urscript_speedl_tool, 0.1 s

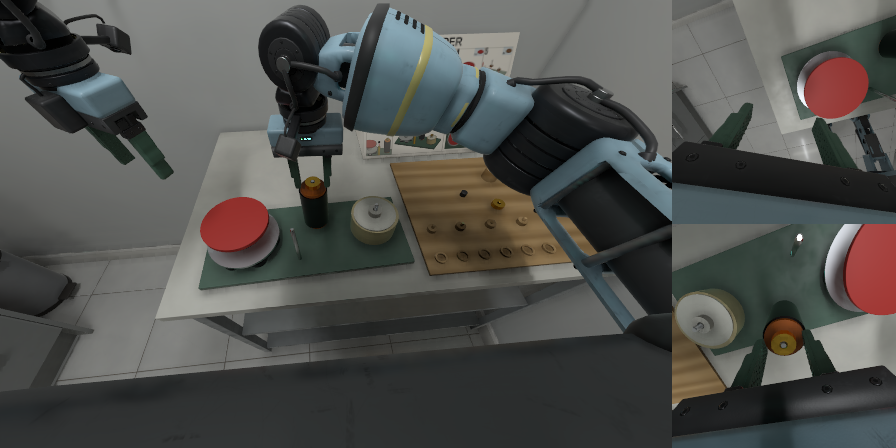R -46 304 322, 0 100 0, -100 0 -6, 45. L -303 229 283, 0 100 0, 92 0 -40, 76. Base. Head -5 54. Camera 452, 0 81 58, 100 0 0

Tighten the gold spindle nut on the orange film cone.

speedl(in_tool([0.000, 0.000, 0.000, 0.00, 0.00, -1.16]), a=5) # right
rq_move(150) # right
speedl(in_tool([0.000, 0.000, 0.000, 0.00, 0.00, 0.00]), a=5) # left
rq_move(78) # left
set_base([0.000, 0.000, 0.00])
set_head([0.00, 0.00])
